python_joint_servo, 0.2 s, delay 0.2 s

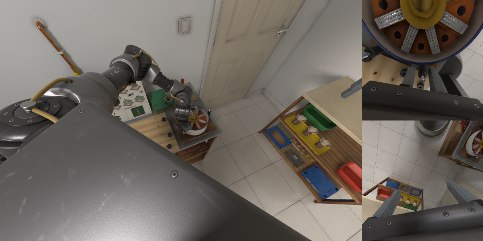R joints 131 25 -129 84 -75 38 141, 577 -290 536, 0 0 -100, 0 100 0, 110. L joints 71 29 -116 100 -58 -22 -44, 420 222 90, 0 0 -100, -38 -93 0, 29. Torso joints 915. Base. Head 32 59. Camera 108 36 815, 43 27 -86, 53 -85 0
right.servo_j([2.280, 0.432, -2.260, 1.466, -1.303, 0.665, 2.470])
right.gripper.move(0.110)
left.servo_j([1.243, 0.513, -2.021, 1.749, -1.006, -0.383, -0.766])
left.gripper.move(0.029)
torso.move(0.915)
base.move(0.000, 0.000, 0.000)
head.move(0.560, 1.033)

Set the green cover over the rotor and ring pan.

right.servo_j([2.283, 0.431, -2.261, 1.464, -1.305, 0.668, 2.467])
left.servo_j([1.322, 0.529, -2.028, 1.841, -1.053, -0.355, -0.689])
left.gripper.move(0.028)
torso.move(0.913)
head.move(0.558, 1.033)
